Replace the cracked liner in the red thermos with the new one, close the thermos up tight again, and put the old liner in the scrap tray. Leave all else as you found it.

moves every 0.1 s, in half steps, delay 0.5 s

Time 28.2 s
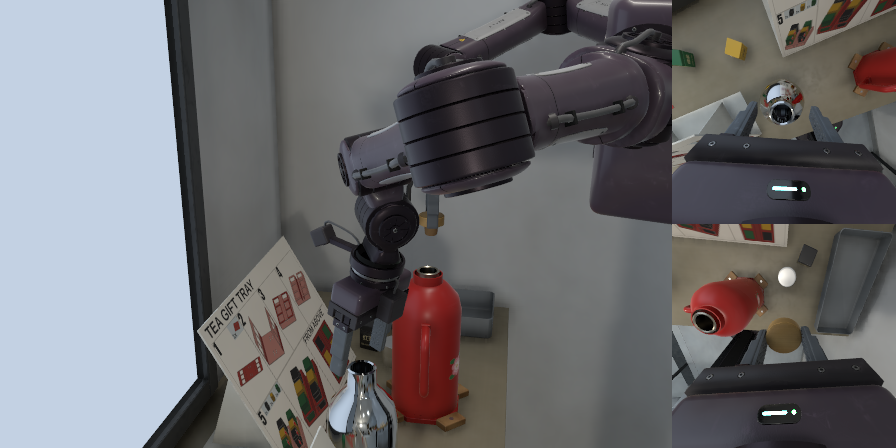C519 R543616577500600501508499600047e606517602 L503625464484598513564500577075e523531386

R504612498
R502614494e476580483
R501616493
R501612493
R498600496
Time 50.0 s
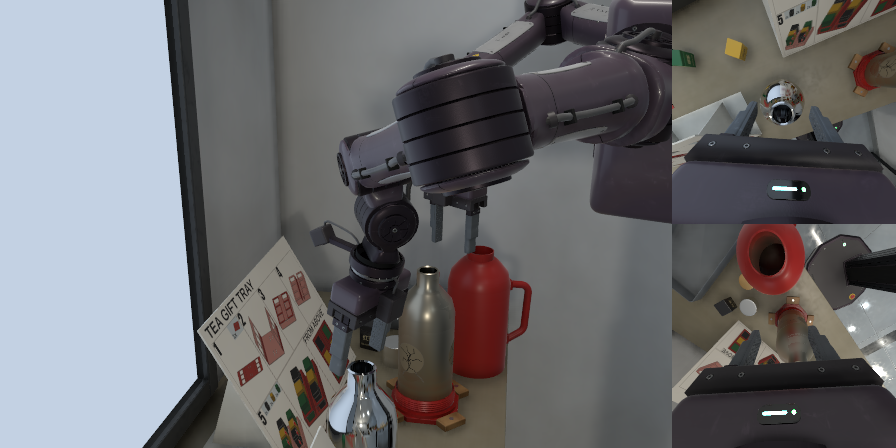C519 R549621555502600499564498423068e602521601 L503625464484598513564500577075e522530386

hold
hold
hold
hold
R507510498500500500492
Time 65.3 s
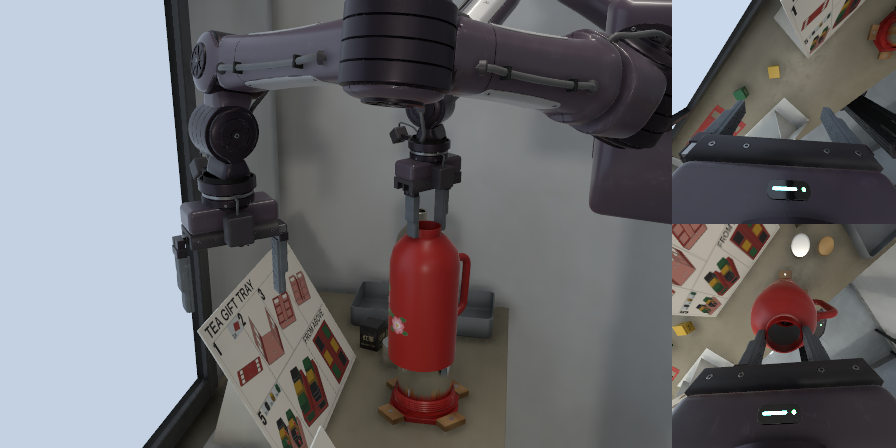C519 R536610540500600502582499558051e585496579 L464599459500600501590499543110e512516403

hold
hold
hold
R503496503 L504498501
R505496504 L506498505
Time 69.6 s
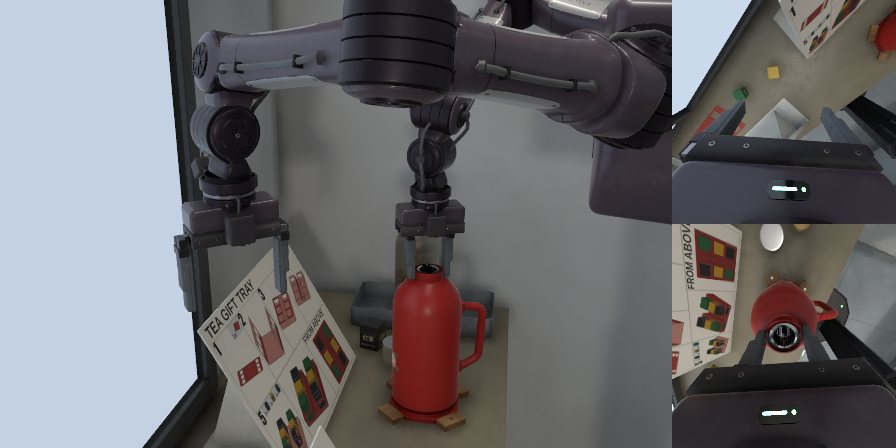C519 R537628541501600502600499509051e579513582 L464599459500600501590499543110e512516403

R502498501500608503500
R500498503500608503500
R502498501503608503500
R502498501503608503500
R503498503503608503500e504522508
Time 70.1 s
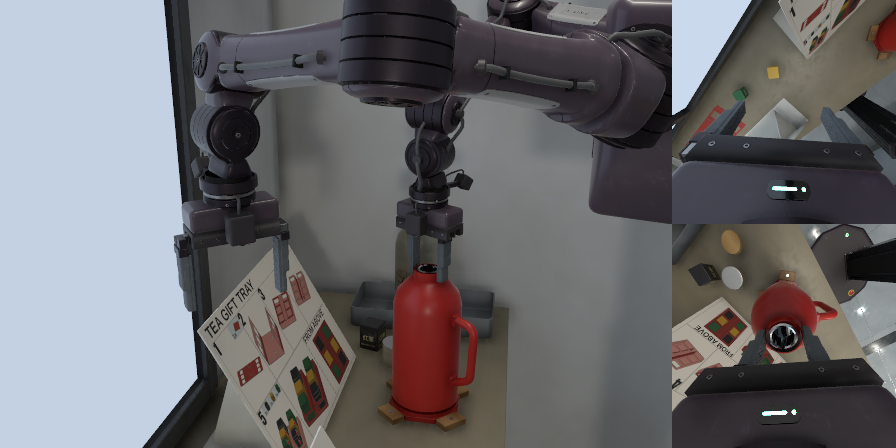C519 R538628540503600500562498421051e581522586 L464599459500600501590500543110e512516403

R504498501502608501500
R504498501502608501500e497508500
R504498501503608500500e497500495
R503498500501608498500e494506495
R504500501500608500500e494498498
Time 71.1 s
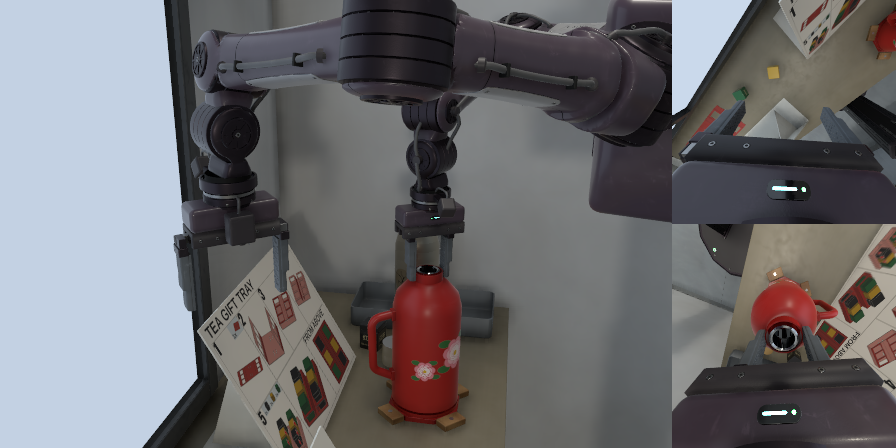C519 R537629539499600499401499484051e584533590 L464599459500600501590500543110e512516403

R502500504500602500514
R503500503502564501509
R503500503
hold
hold
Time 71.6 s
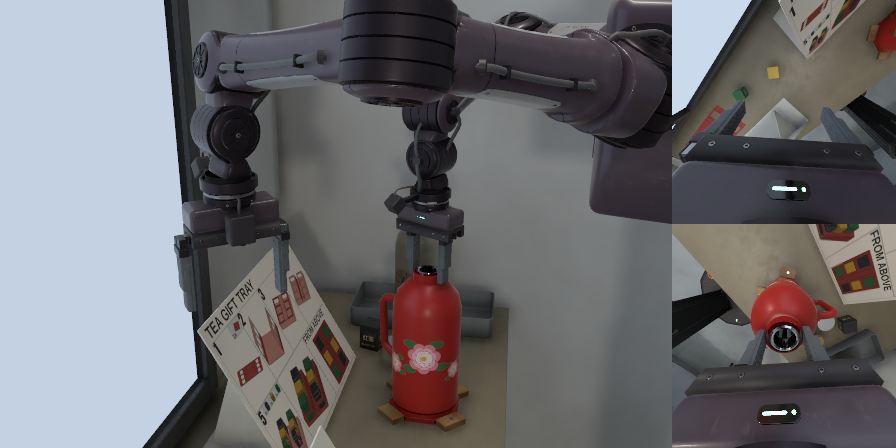C519 R537629540499600500436499577051e584532590 L465599459500600501590499543110e512516403

hold
R503498500499492502500
R503498500499454502500e497486497
R504500501500414500500
R504498501500394500500e490474490
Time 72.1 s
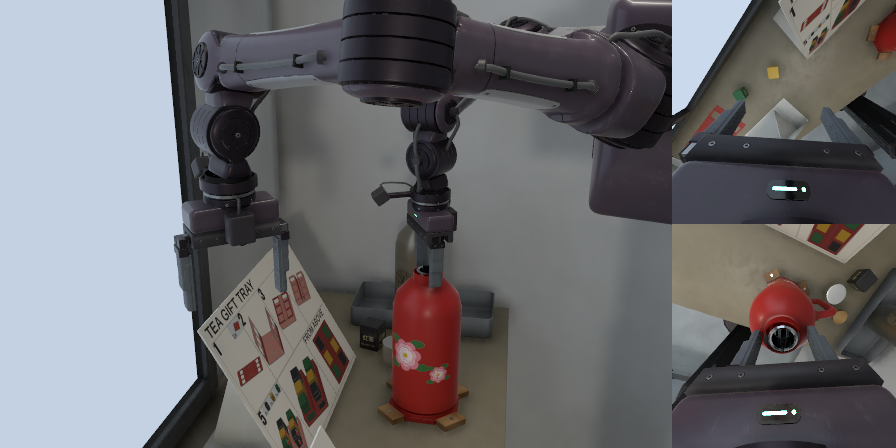C519 R536629540499600502480498598065e584534590 L464599460500600501590500543110e512516403

R504498501500392500500
R504498498500392500500
R503498500500390500500e489468486
R503496500500390500500
R503498500500392500500
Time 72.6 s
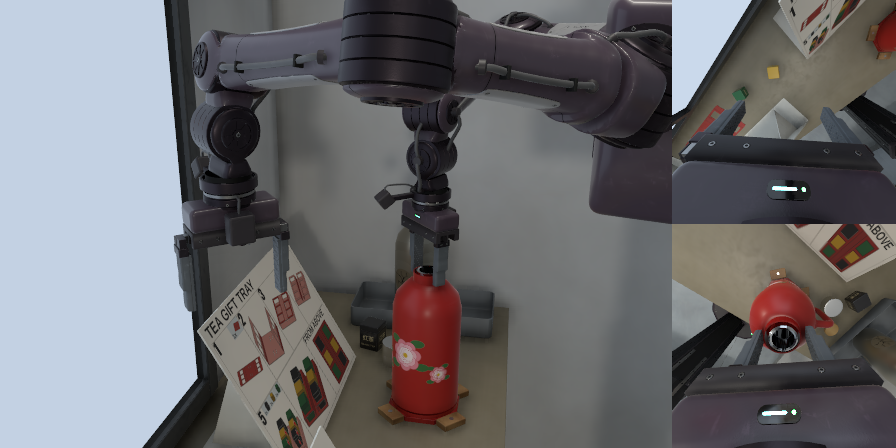C519 R536629540498600501448498585060e584532590 L465599459500600501590500543110e512516403

R504500501500392500500
R503500503499392502500e493470486
R504498501499392502500
R504498501500390500500
R503498500500390500500
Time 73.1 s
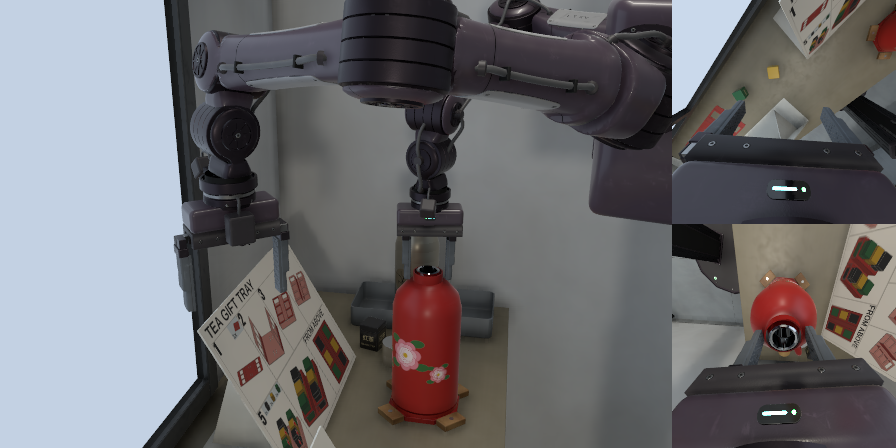C519 R537629539499600499400499498060e582523587 L464599459500600501590500543110e512516403

R503498500499392502500e489470476
R504498501500392500500
R503498503500392500500e495488488
R504498501500392500500e497498495
R503498503499392502500e498498496
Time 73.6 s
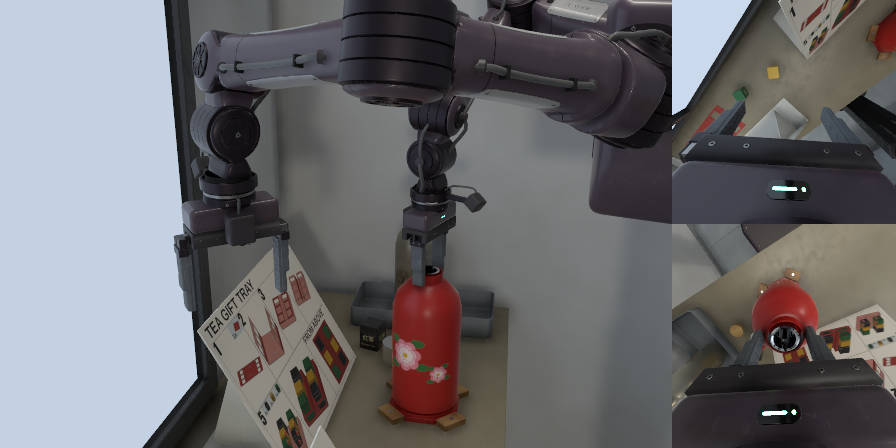C519 R538629539501600498451499413060e580516583 L465599459500600501590500543110e512516403

R502500501500392500500e497504497
R502502501500392500500e495504496
R502500501500392500500e495504496
R503498503500398500500
R504500501500438500500
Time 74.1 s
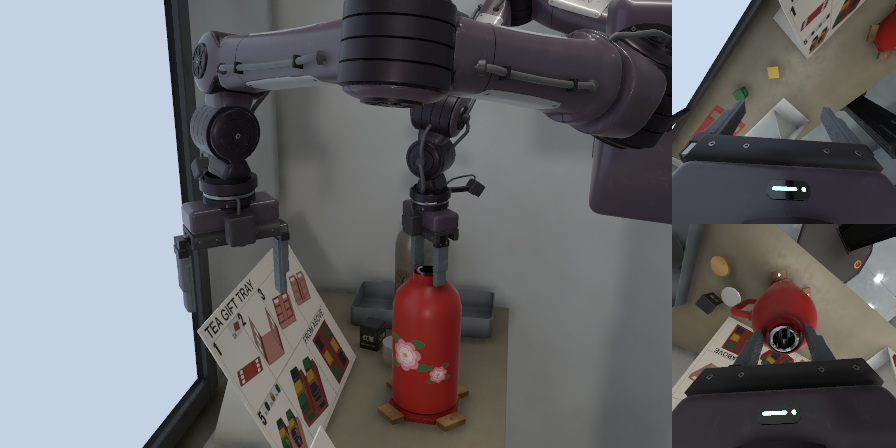C519 R538629540502600499550498414060e578510579 L464599459500600501590499544110e512516403

R503498500500478500500
hold
hold
R504500501500502500486
hold
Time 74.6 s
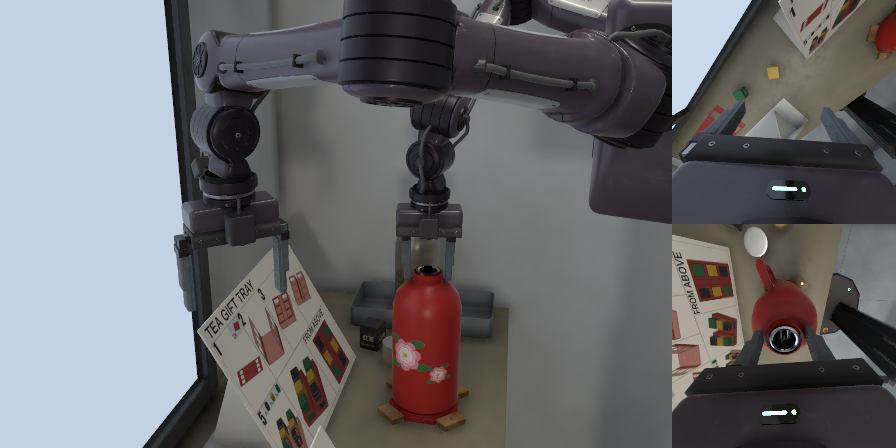C519 R537629541502600501600498497060e578509578 L464599459500600501590500543110e512516403

hold
hold
hold
hold
hold
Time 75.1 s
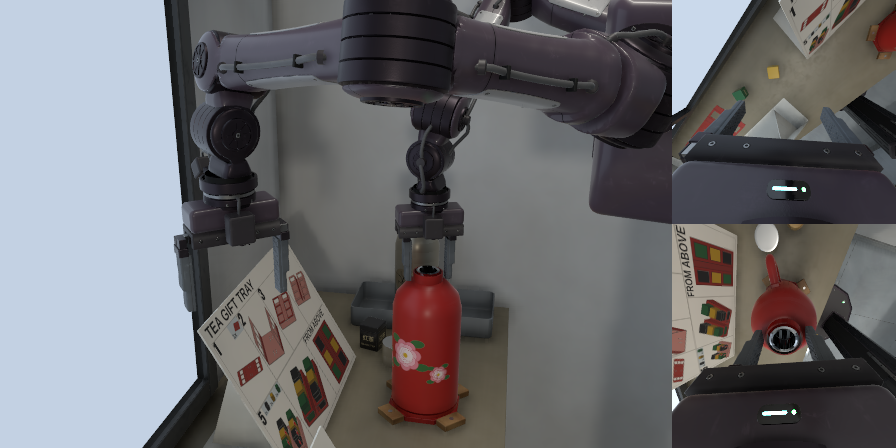C519 R537629541502600502600498507060e578508578 L464599459500600501590500543110e512516403

hold
R504498501500500500495
R504498501500508500500
R504498501500546500500
R504498501500586500500
R503498503499604502500
R502498501499608502500
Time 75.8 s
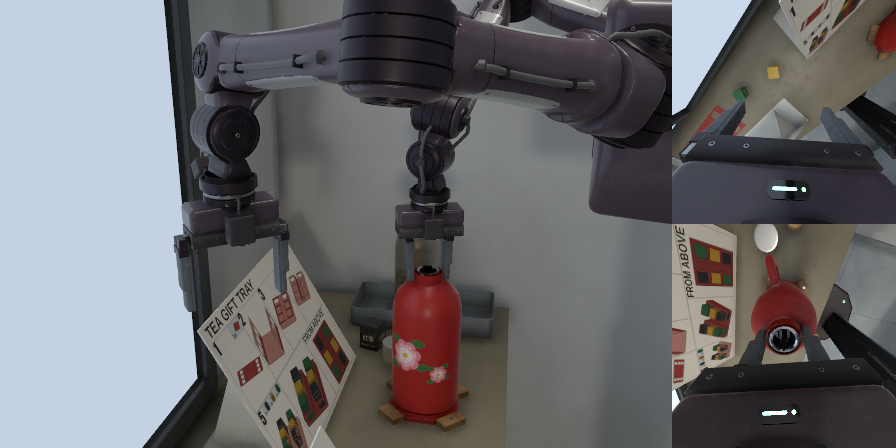C519 R537629541502600502600498507051e578508578 L464599459500600501590499543110e512516403

R502498501500610500500
R503498500502608501500
R503498500502608501500
R502498501500608503500
R502498501500608503500e505526509
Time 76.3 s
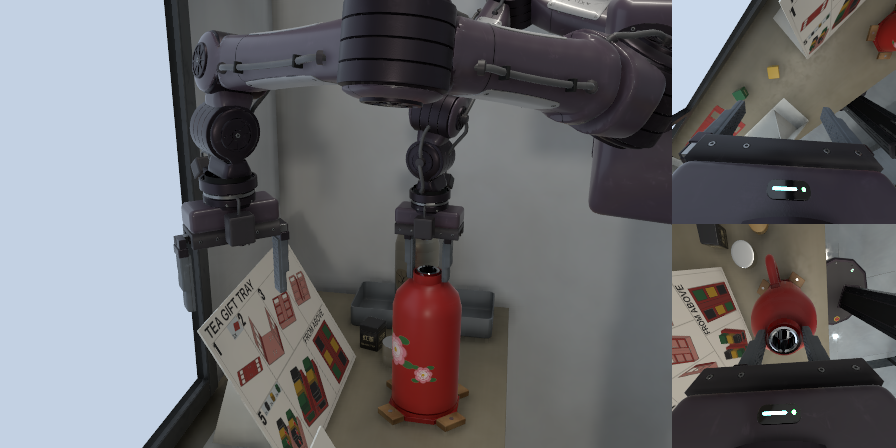C519 R538629541503600500589498454051e579513582 L464599459500600501590499543110e512516403

R503498503502608501500
R503498503502608501500
R503500503502608501500
R503500503502608501500
R503500503502608501500e500524503
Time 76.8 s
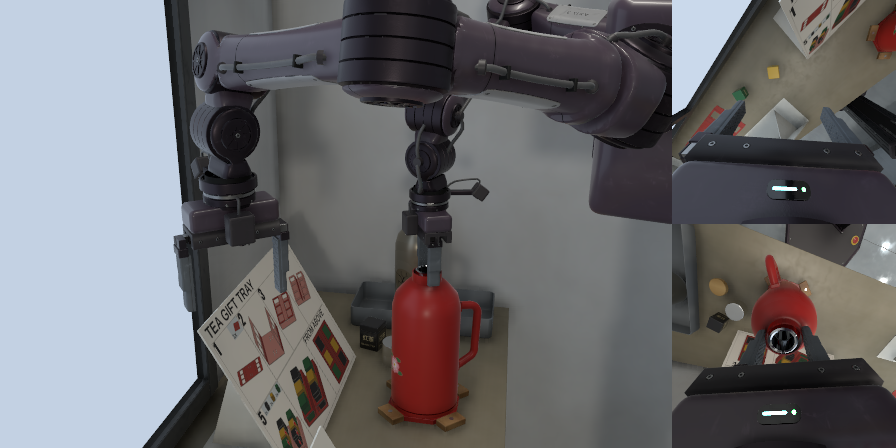C519 R538629540502600498505498400051e582523587 L464599459500600501590499543110e512516403

R503500503500608500500
R502500501500608500500e497510497
R503500500500608500500e494500495
R504500501502608501500e495502496
R503502503502608501500e495500496
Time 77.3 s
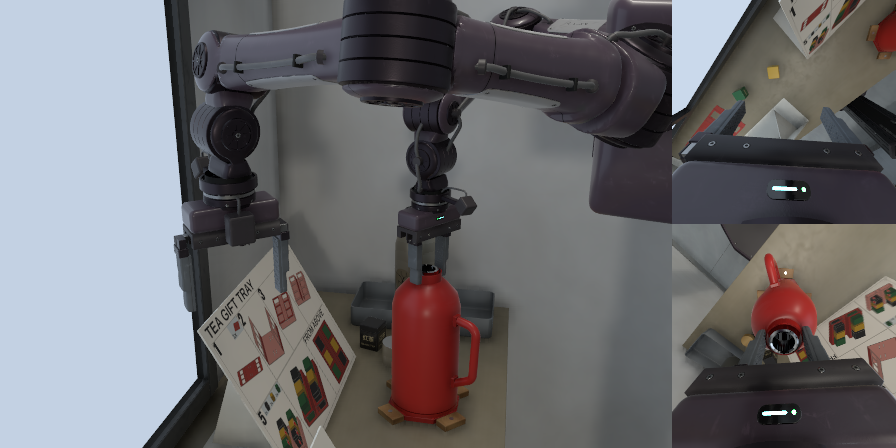C519 R537629539499600498416498446051e584531590 L464599459500600501590499543110e512516403

R503502503502606501500
R503502503502590501500e500500497
R503502505500570503500e498488499
R503500505502552501500
R505500504502540501500
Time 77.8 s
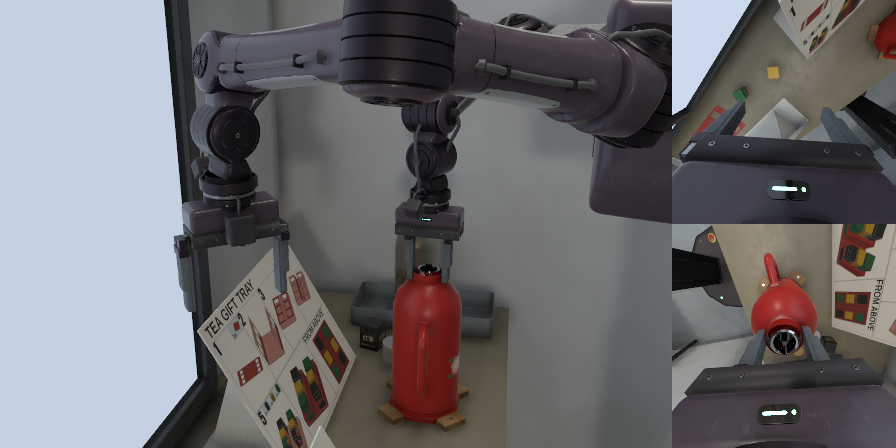C519 R537629539499600500410499544051e584533590 L464599459500600501590499543110e512516403

R503500503502532501500
R503500503502524501500
R503500503502520501500
R503500503502520501500
R503500503502516501500
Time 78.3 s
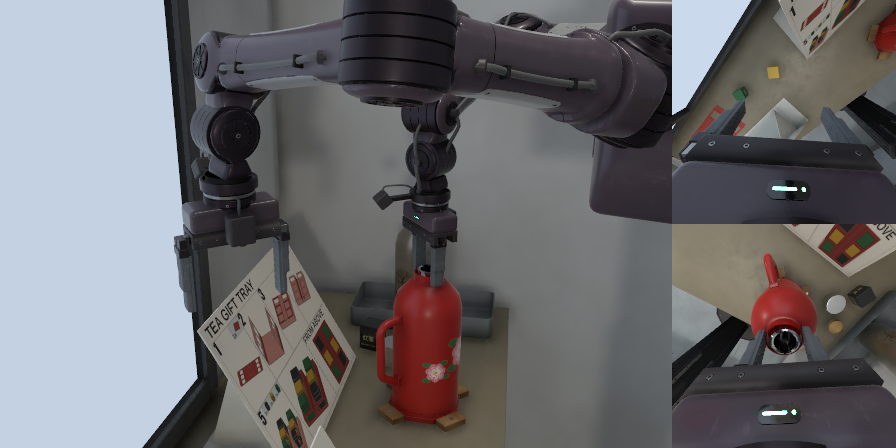C519 R536629540499600500466499594051e584533590 L465599459500600501590499544110e512516403

R502500504502510501500
R503500503502508501500
R503500503502510501500
R503500503502510501500
R503500503502508501500
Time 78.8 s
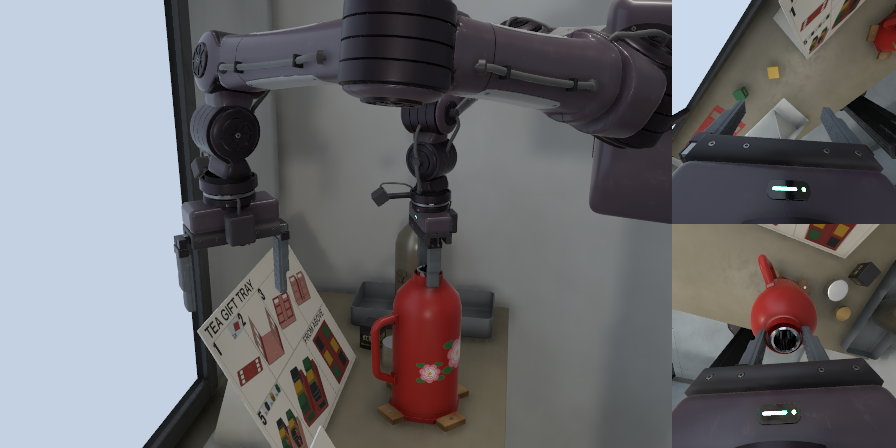C519 R536630540499600501488499599050e585534590 L464599459500600501590499543110e512516403

R503500503502510501500
R503500503502510501500
R503500503502510501500
R503500503502510501500
R503500503502510501500
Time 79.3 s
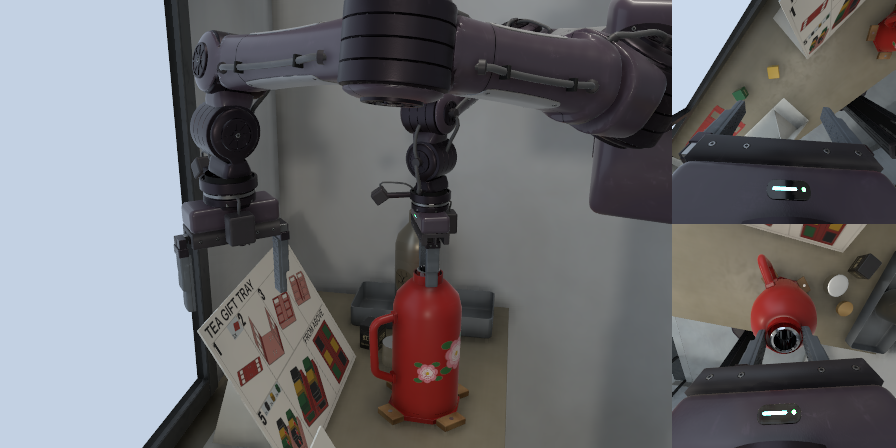C519 R537630540499600501495499600050e585535591 L464599459500600501590499543110e512516403

R503500503502510501500
R503500503502510501500
R503500503502510501500
R503500503502510501500
R503500503502510501500
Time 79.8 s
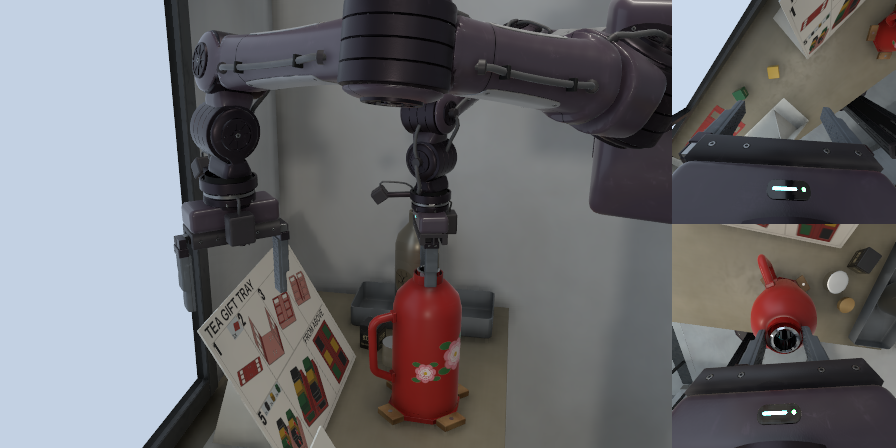C519 R537630540499600501501499600050e585536591 L464599459500600501590499543110e512516403

R503500503502510501500
R503500503502510501500
R503500503502510501500e494494495
R503500503502510501500
R503500503502510501500
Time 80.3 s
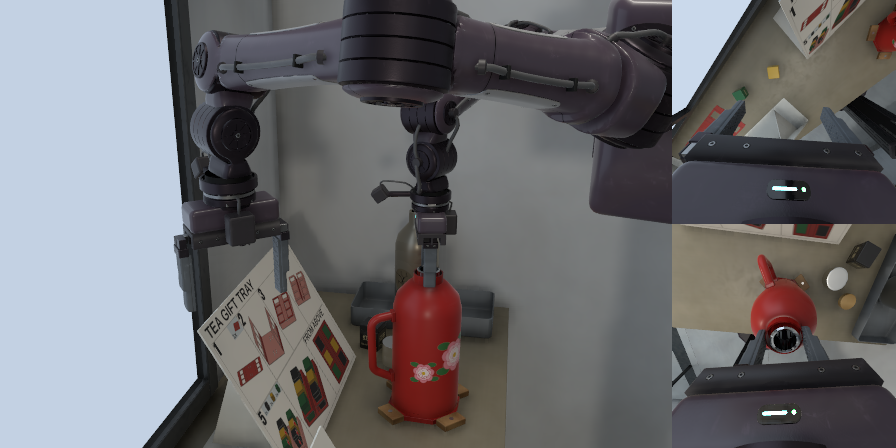C519 R537630540499600501507499600050e585536591 L464599459500600501590499543110e512516403

R503500503502510501500
R504498501500500500500
hold
hold
hold
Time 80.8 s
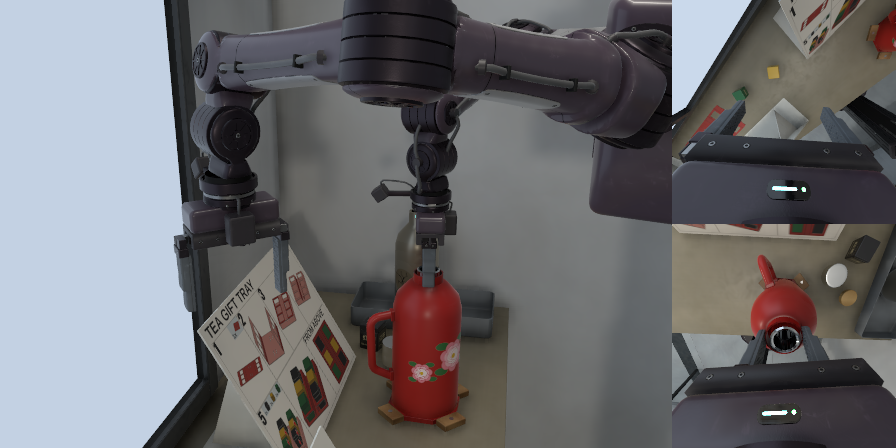C519 R537630540499600501512499599050e585535591 L465599459500600501590499543110e512516403

hold
R504498501500498500516
hold
hold
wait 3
R502498501
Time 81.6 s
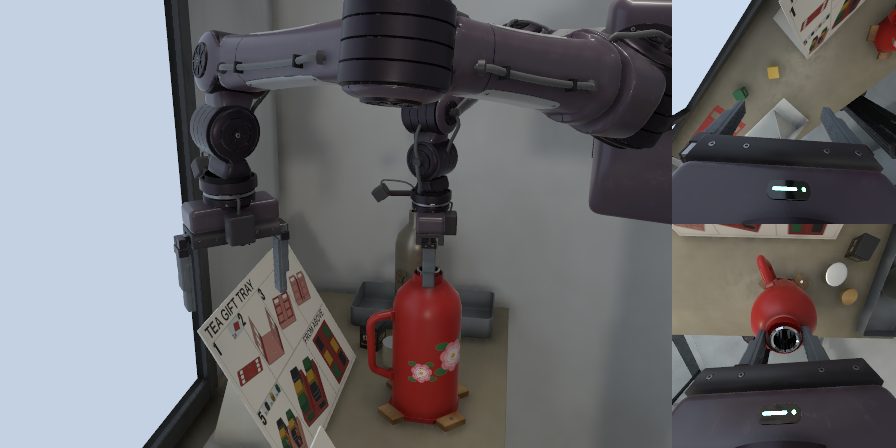C519 R537630540499600501513499599050e585536591 L464599459500600501590499543110e512516403

R500482500e491480495
R502462501e495456496
R504452508e500446497
R506452518502500501506e509450505
R510470544e524468517
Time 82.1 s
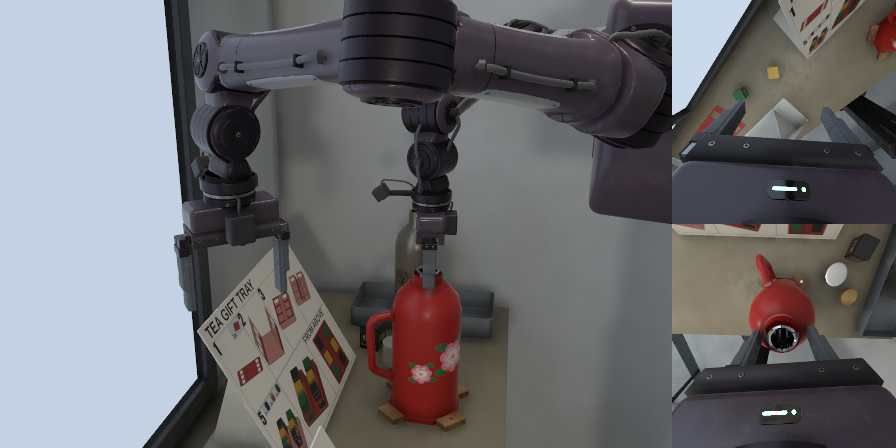C519 R537629540499600501513499599066e585535591 L465599459500600501590500543110e512516403

R513488573500498500500e540484530
R517500599498496499500e552490535
R520502615500496500500
R521502620500496500500
R518502618500496500500
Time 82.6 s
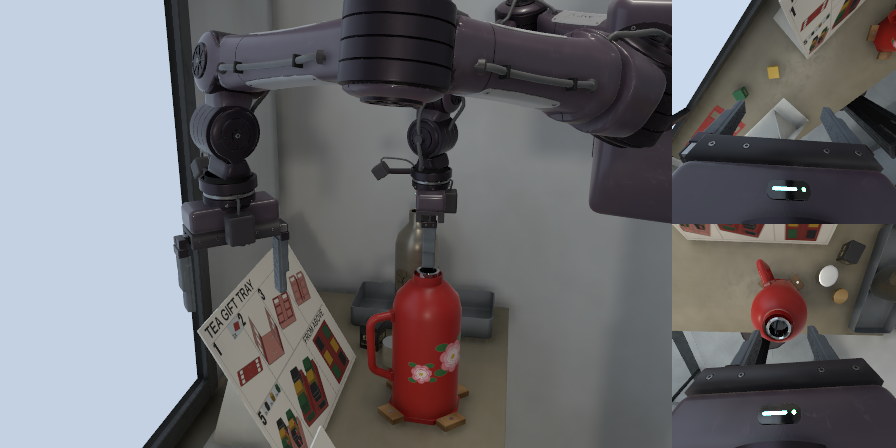C519 R537619543498600502513498599066e586525591 L464599459500600501590499544110e512516403

R518520605500496500500
R518544589e524512512
R512576561
R503600534503498500500
R502618510
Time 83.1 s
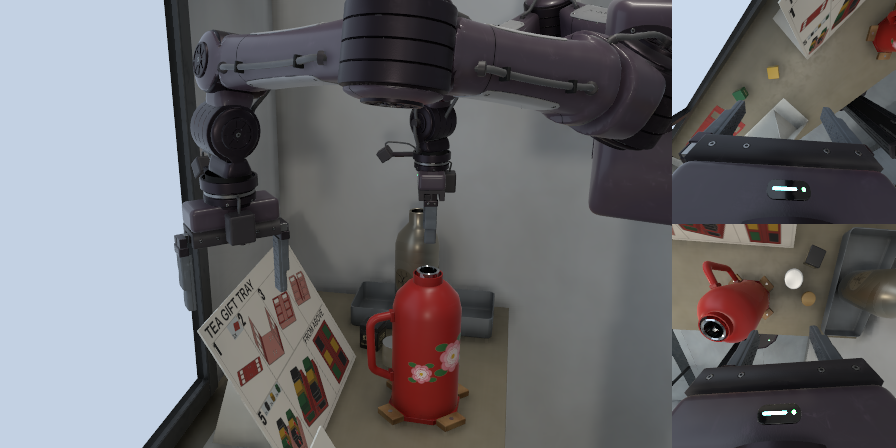C519 R541620572499600501509499600072e602522601 L465599460500600501590500543110e512516403

R502624494
R505624491e462568477
R505620497e462568471
R507610498e470568470
R507598498e474566468
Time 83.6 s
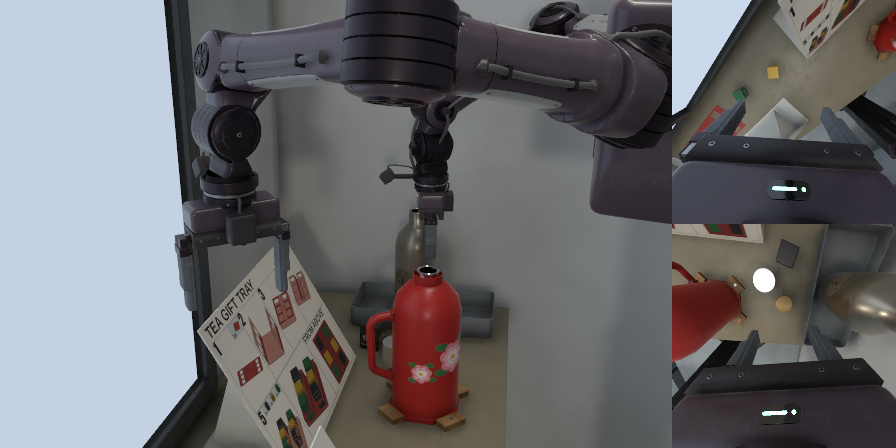C519 R543639590500600501507499600072e607528604 L465599459500600500590500544110e512516403

R504574498e482552472
R502548501e485536477
R502524501e493518486
Re494508492
hold
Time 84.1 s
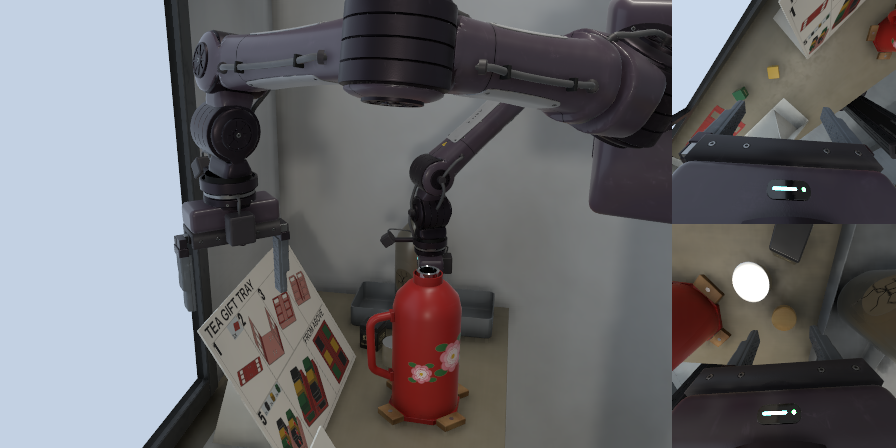C519 R544672590500600502507498600072e598547598 L465599459500600501590500543110e512516403

hold
hold
R503512500499500502494
R504524498
R504528498
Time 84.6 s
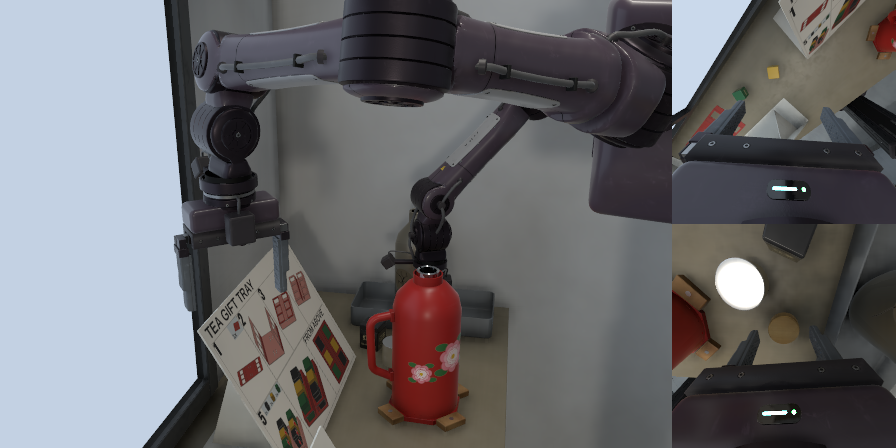C519 R544681590499600502507498600072e595555594 L465599459500600501590500543110e512516403

R501522498500500500472
R503514500
hold
hold
R503496500
R503480500
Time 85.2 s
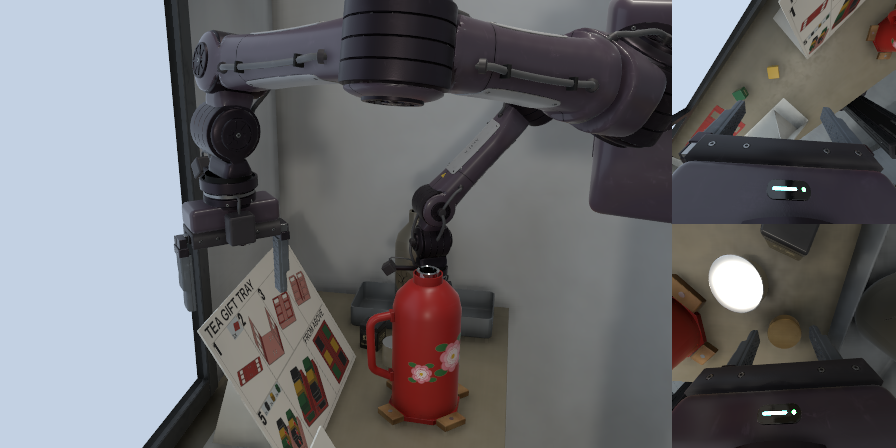C519 R545685590499600501507499600072e595558592 L465599459500600501590500543110e512516403

R504458501
R506430502e513450529
R507408501e523446535
R501388498e532444534
R498376496
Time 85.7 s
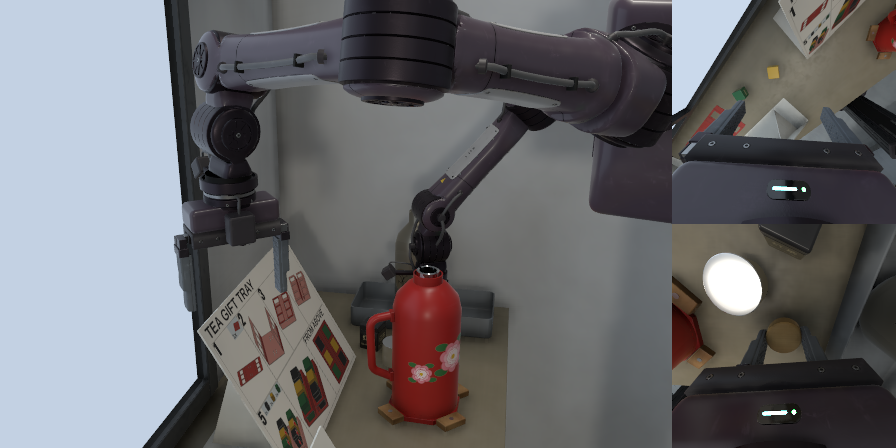C519 R545687589499600501507499600047e594560591 L465599459500600501590500543110e512516403

R500372497
R504376498
R504376501e523436513
R503376500e516436508
R503384484e506440499
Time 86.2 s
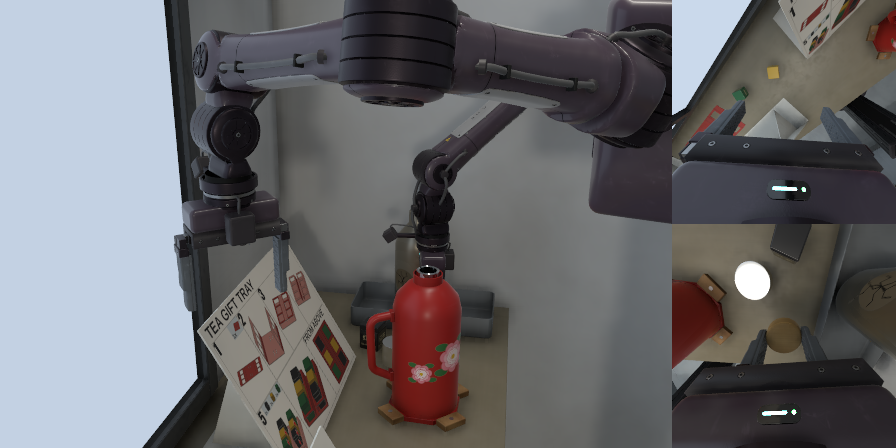C519 R545663589498600502507499600047e601547600 L465599459500600501590499543110e512516403

R499398463e497450495
R492422437e477464487
R486446413e457468477
R482472392e435464465
R481492381e423476458
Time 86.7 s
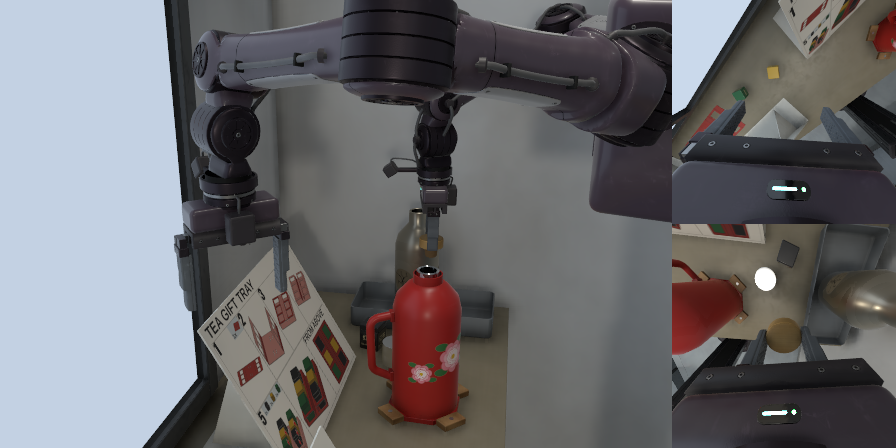C519 R545629589498600502507499600047e610529605 L465599460500600501590500543110e512516403

R482502382e421494454
R483504391
R490502411
R496504432
R499514460
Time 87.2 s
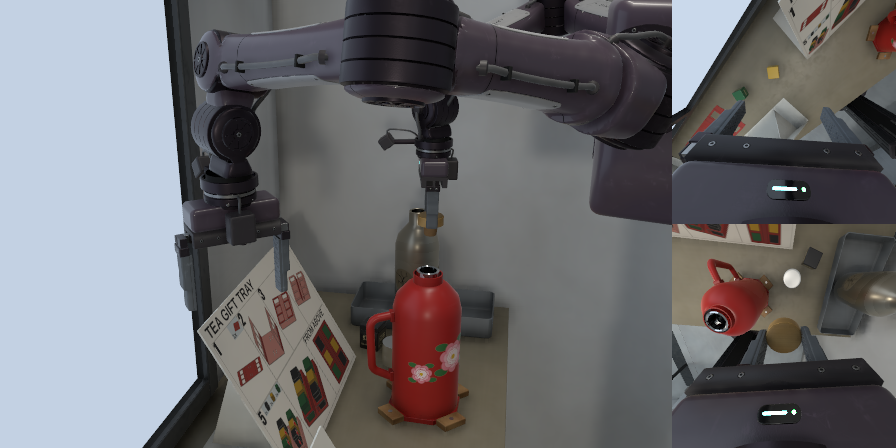C519 R541614567499600502507498600047e604517601 L465599460500600501590500543110e512516403

R501522480
R502514494
R504504498
hold
hold
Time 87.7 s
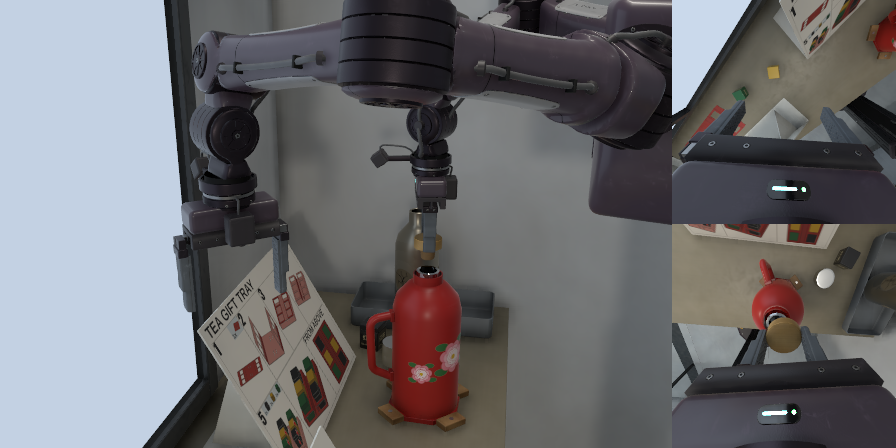C519 R536615542499600502507498600047e587518591 L464599459500600501590499543110e512516403

hold
R504500501
R506504499
R506506499
R506508499
R504510501
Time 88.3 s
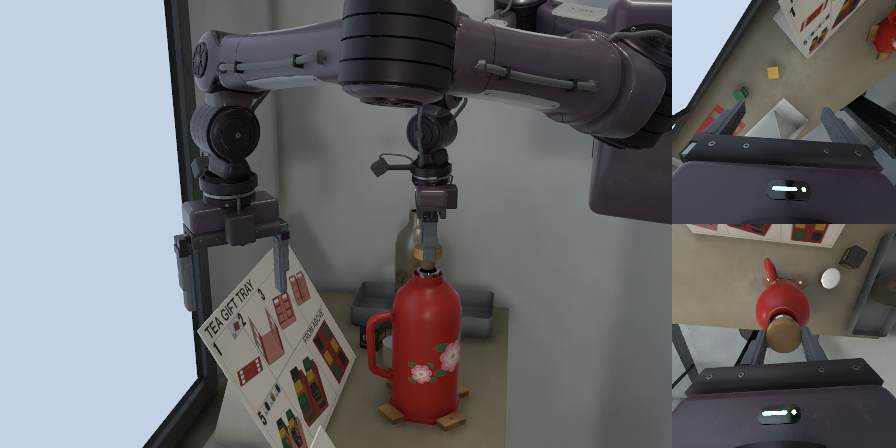C519 R536618540499600501507499600047e584520589 L464599459500600501590500543110e512516403

R503510500
R503510500
R504510501
R503510503
R503508503
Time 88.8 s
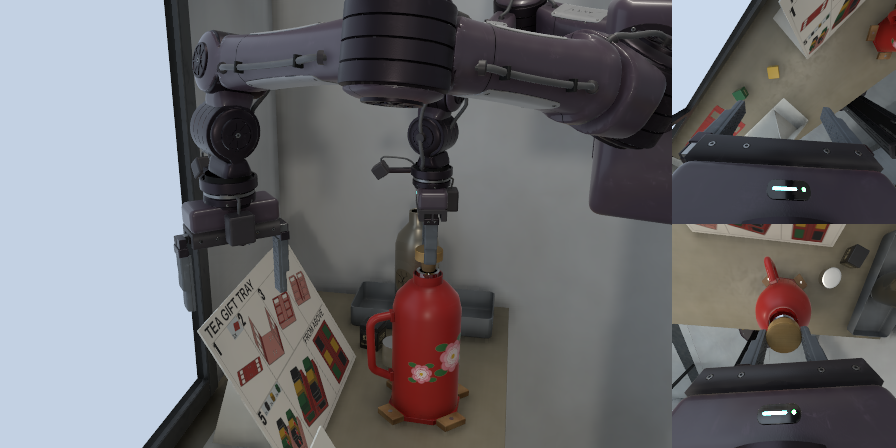C519 R537619540499600501507499600047e584521589 L464599459500600501590500543110e512516403

R504508501
R504510501
R503510500e495498496
R503510500e494502495
R504498501e498504499
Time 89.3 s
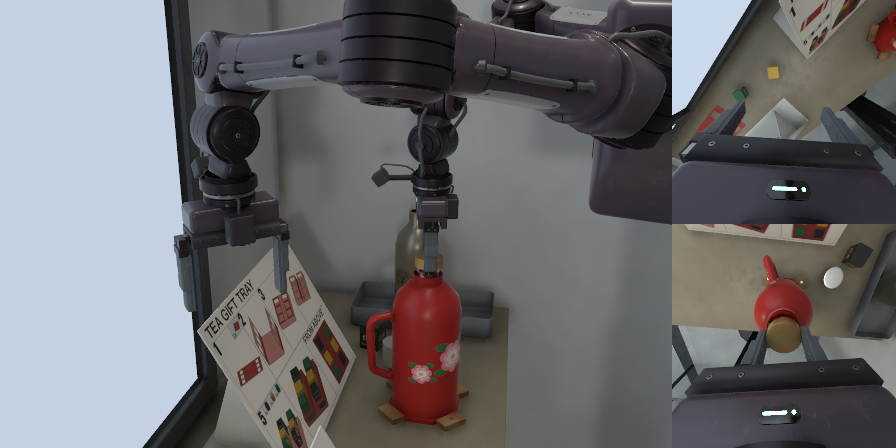C519 R537623540499600501507499600047e584523589 L464599459500600501590499543110e512516403

hold
hold
hold
hold
hold
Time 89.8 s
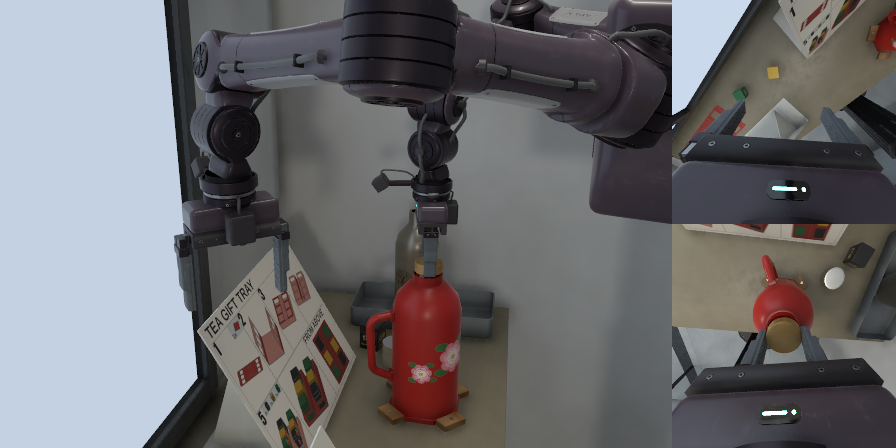C519 R537625540499600502507499600047e583523588 L465599459500600501590500543110e512516403

R503498500500500500523
hold
hold
hold
hold
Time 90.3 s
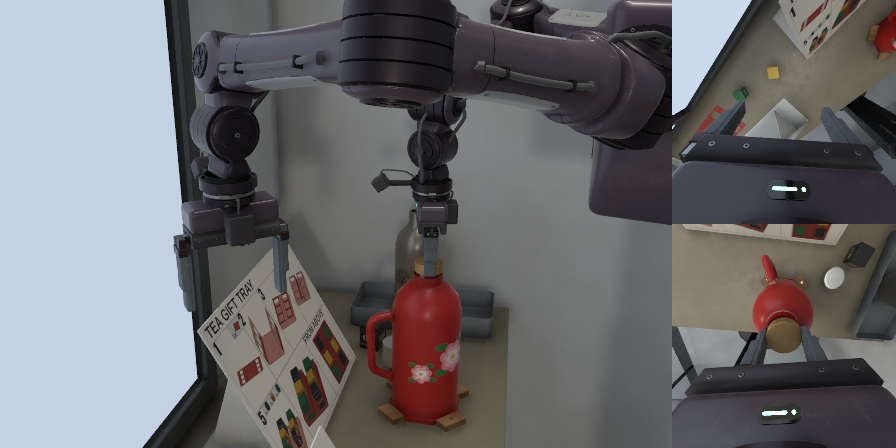C519 R537625540499600501507499600047e583524589 L464599459500600501590499543110e512516403

hold
R504496501
R504482501
R502464501
R499456507
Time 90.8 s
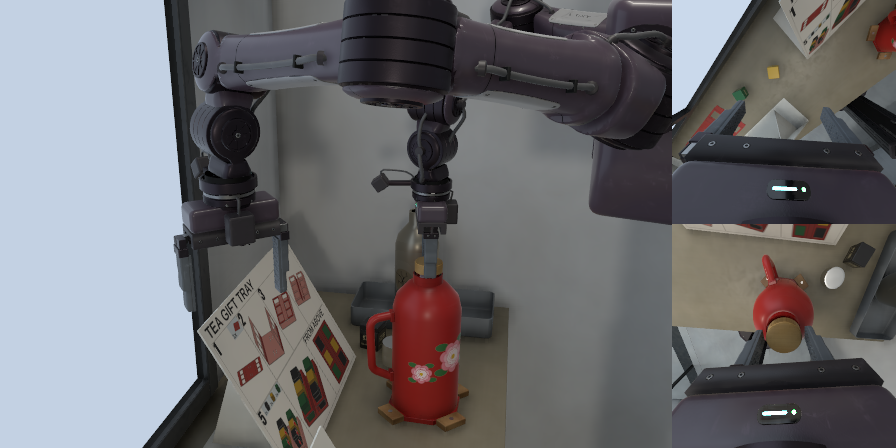C519 R537625540499600501507499600066e583524589 L464599459500600501590499543110e512516403

R499460520500500500512
R495476545
R488492568
R479498592
R475500606500502500500e523494516
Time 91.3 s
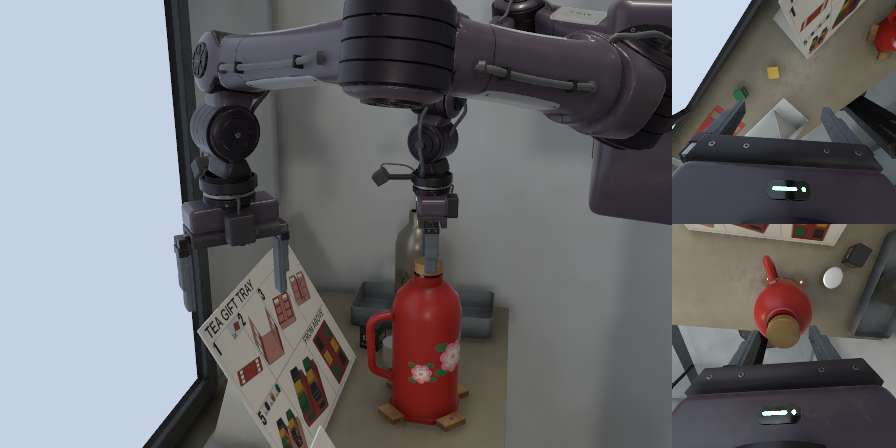C519 R537621540499600501507499600070e584522589 L464599459500600501590499543110e512516403

R476510605e517496511
R480524594
R486548577
R493570553
R497592529
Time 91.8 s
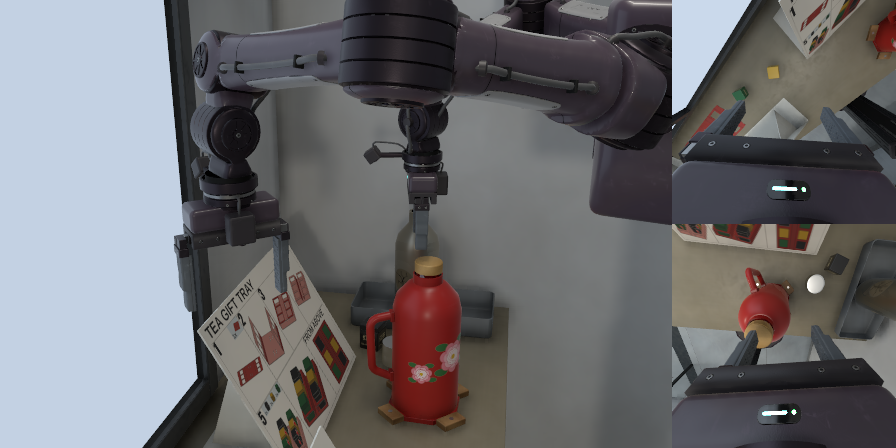C519 R533615554499600501507499600082e591519594 L465599459500600501590500543110e512516403

R501610511
R503618500e471568479
R504620498e469566472
R503620497
R504616495
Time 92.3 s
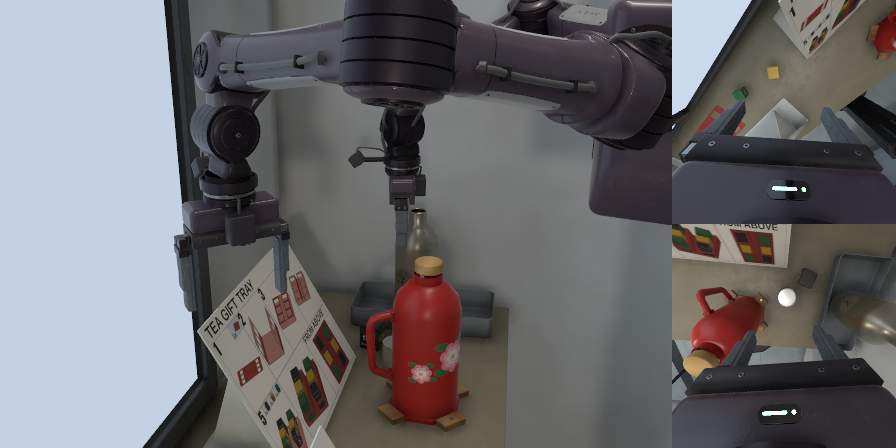C519 R528626578499600501508499600082e593523596 L465599459500600501590500543110e512516403

R505604497
R507588498
R504564498
R501542498
R501520498
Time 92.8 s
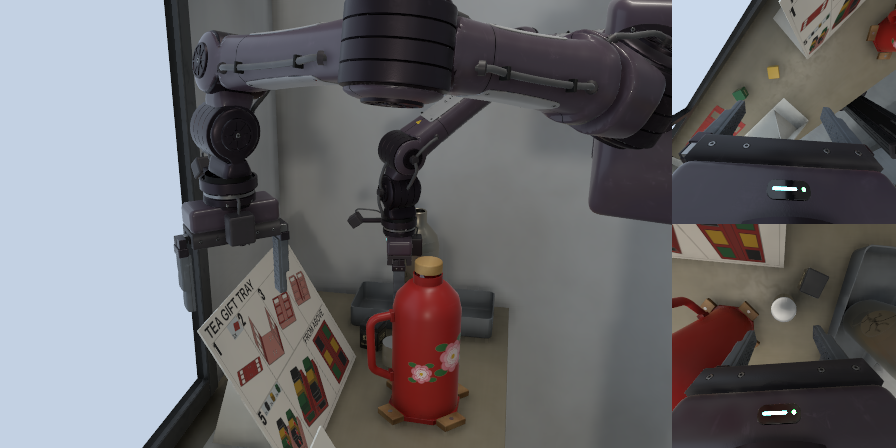C519 R527658579500600501508499600082e586541591 L464599459500600501590500543110e512516403

hold
hold
hold
R499516502500500500494
R495534503
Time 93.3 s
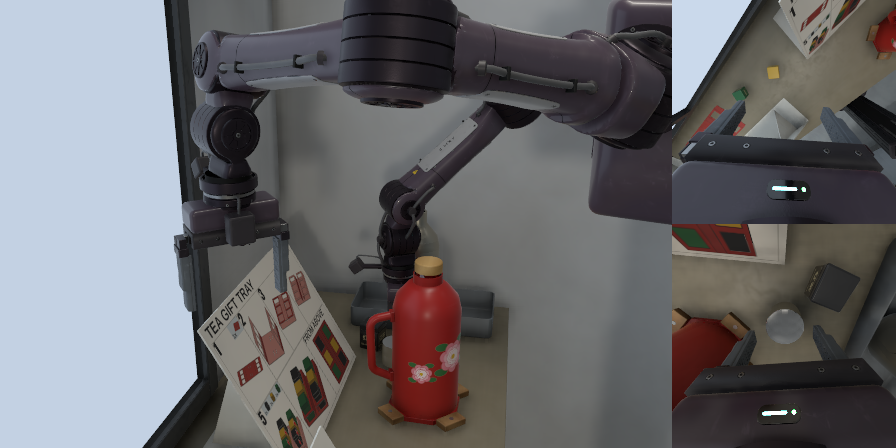C519 R528680579499600501508499600082e583557582 L465599459500600501590500543110e512516403

R496540502
R500534503502500501460
R504520501
R504506501499500502460
R504500501499500502490
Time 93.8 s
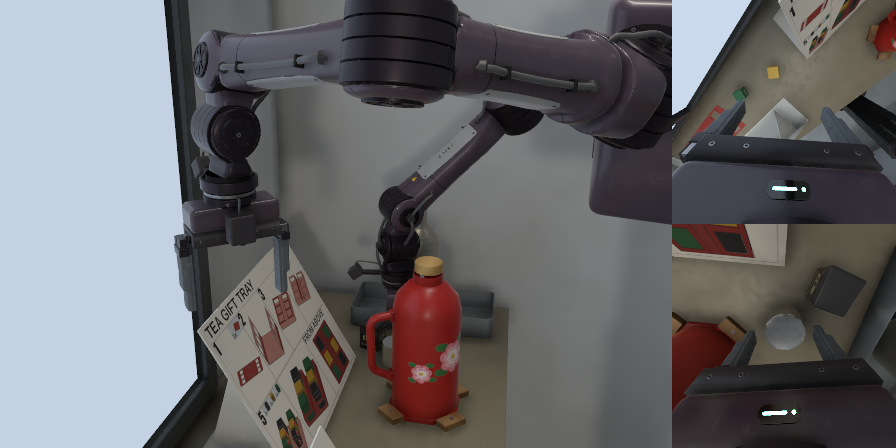C519 R527683579499600501508499600082e582559581 L465599459500600501590500543110e512516403

R504496501500500500490
R503480500500500500490
R501458498
R501428498
R503402500
